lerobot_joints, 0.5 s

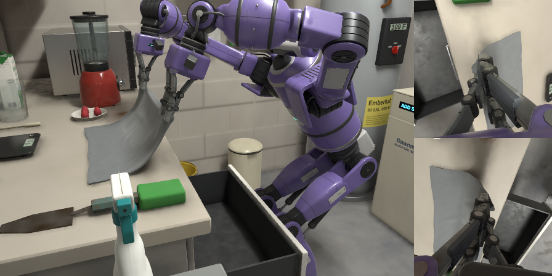R joints 149 58 -76 83 -78 100 -33, 670 -44 1068, 22 2 -97, -97 -4 -22, 0. L joints 16 134 37 92 115 -75 -57, 654 307 1067, 41 1 -91, 91 4 41, 0. Torso joints 237. Camera 805 1123 1327, -28 -88 -38, -95 30 -2
{"right_j1.pos": 148.9, "right_j2.pos": 57.9, "right_j3.pos": -76.2, "right_j4.pos": 83.4, "right_j5.pos": -78.4, "right_j6.pos": 100.1, "right_j7.pos": -32.7, "right_grip.pos": 0, "left_j1.pos": 15.9, "left_j2.pos": 133.8, "left_j3.pos": 37.1, "left_j4.pos": 91.5, "left_j5.pos": 115.1, "left_j6.pos": -74.9, "left_j7.pos": -56.9, "left_grip.pos": 0, "t1.pos": 236.7}

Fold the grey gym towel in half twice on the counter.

{"right_j1.pos": 151.4, "right_j2.pos": 58.0, "right_j3.pos": -75.1, "right_j4.pos": 82.9, "right_j5.pos": -77.8, "right_j6.pos": 102.7, "right_j7.pos": -32.4, "right_grip.pos": 0, "left_j1.pos": 19.8, "left_j2.pos": 133.1, "left_j3.pos": 37.7, "left_j4.pos": 91.9, "left_j5.pos": 114.2, "left_j6.pos": -78.0, "left_j7.pos": -56.4, "left_grip.pos": 3, "t1.pos": 236.7}
